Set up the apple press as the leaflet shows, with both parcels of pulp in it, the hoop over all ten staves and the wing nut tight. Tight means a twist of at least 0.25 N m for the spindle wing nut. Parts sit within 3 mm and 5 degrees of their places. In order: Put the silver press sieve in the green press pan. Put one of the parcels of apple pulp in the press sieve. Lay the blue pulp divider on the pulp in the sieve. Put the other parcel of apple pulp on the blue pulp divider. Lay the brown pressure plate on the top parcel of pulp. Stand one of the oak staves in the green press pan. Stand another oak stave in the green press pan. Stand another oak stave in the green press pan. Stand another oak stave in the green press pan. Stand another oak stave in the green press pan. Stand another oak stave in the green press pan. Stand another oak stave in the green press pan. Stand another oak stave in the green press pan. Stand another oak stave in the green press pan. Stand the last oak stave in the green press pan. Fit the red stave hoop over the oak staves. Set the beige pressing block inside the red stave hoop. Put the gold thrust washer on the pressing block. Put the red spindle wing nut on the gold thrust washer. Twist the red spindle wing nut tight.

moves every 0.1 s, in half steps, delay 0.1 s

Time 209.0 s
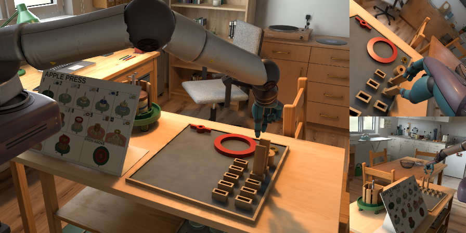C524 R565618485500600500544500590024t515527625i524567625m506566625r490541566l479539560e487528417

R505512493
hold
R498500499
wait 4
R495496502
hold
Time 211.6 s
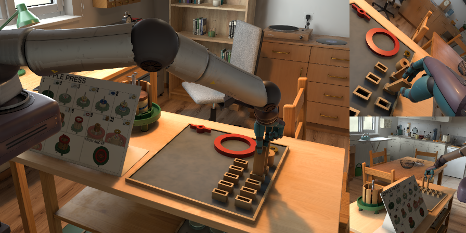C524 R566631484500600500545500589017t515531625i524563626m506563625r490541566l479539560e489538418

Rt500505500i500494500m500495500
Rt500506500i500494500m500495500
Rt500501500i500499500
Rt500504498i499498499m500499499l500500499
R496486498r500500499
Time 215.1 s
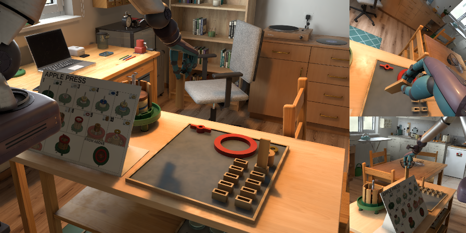C524 R505589538499600500577501564007t515535624i523557626m507558625r490541564l478539558e441479469

R452448612501550498500
R453452610501552498500
R450460607501552498500
R449464604501550498500
R446474599501550498500
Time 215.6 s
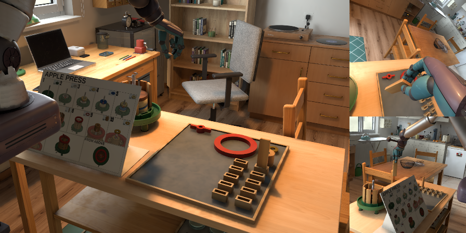C524 R496579561500600501595499532007t515535624i523557626m507558625r490541564l478539558e420485489

R442486593501550498500
R438506583501550498500
R434522572500550500500
R435538560500546500500
R439546549500542500500
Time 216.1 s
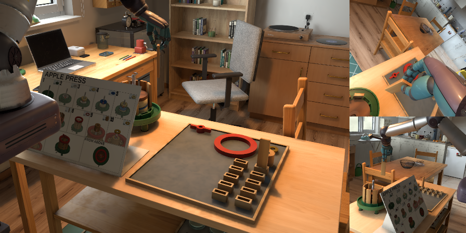C524 R485577579502600501600498500007t515535624i523557626m507558625r490541564l478539558e412500504

R454548533500532500500
R473540519
R489526506500508500500
R498512499
hold
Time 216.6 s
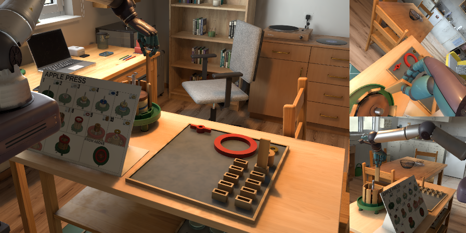C524 R475586588502600500597498476007t515535624i523557626m507558625r490541564l478539558e410514512

R502500496
hold
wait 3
R504498495
hold
R505498493
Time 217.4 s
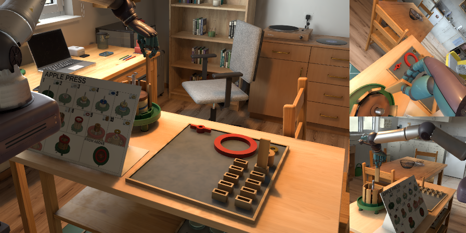C524 R475587588502600500597498476007t515535624i523557626m507558625r490541564l478539558e410515512

hold
hold
hold
R501508498501504498500
R501522498499506497500
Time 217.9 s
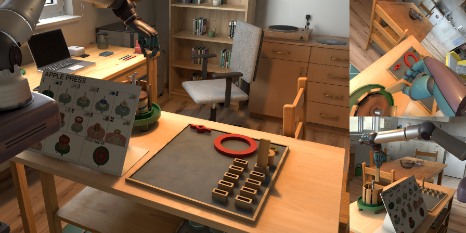C524 R475587588502600500597498476007t515535624i523557626m507558625r490541564l478539558e410514512

R501550498
R501574498
R502594496
R502600496
R502592496
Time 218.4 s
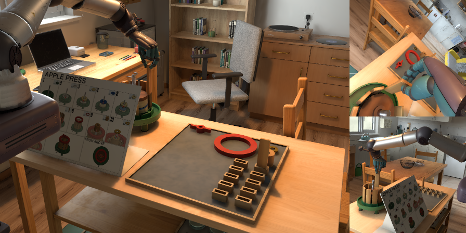C524 R475600588503600499596497473007t515535624i523557626m507558625r490541564l478539558e411521515

R502576496
R501560498
R501550498
R502544496
R502542496
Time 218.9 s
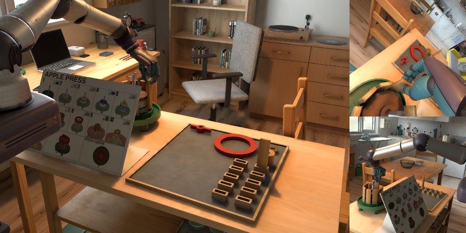C524 R475615588504600500596497473007t515535624i523557626m507558625r490541564l478539558e411530517

R500538496
R499530497502500501500
R499518497
R502508496
hold
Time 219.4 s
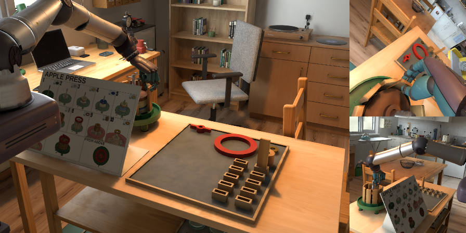C524 R475621588503600500596497473007t515535624i523557626m507558625r490541564l478539558e412535518

R502500496
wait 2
Rt500502500i500499500
Rt500499500i500500501m500500501
Rt500498500i500502500m500502500
Rt500496500i500504500m500505500
Rt500492499i500509499m500508499
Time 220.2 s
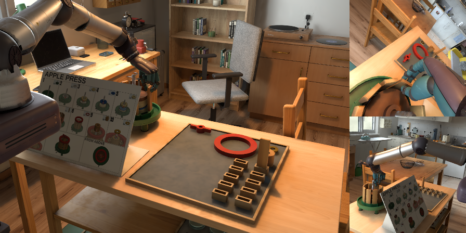C524 R475622588503600500596497473009t515534625i524558626m507559626r490541564l478539558e412535518

Rt500494500r500500501l500500501
hold
hold
R502486496r500500501l501500501
R502466496
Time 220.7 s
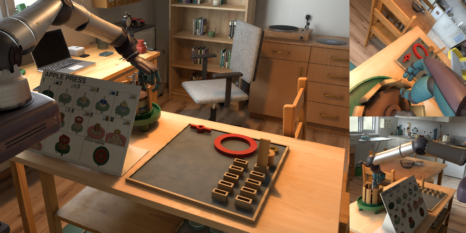C524 R475622588503600500596497473024t515527625i524567625m507566625r490541565l478539559e412535518

R509440489500494500500
R524418473500482500500
R541412458500470500500
R553420444499460502500
R558436437499454502500
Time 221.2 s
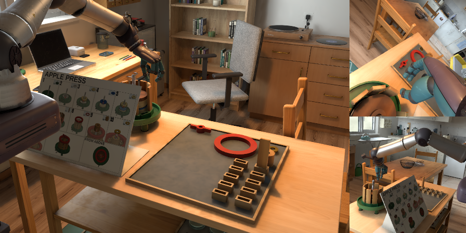C524 R479609584503600501599497484024t515527625i524567625m507566625r490540566l479539559e410523515

R560446434499452502500
R560456434500450500500
R557464430500450500500
R557478424500452500500
R555490419499452502500
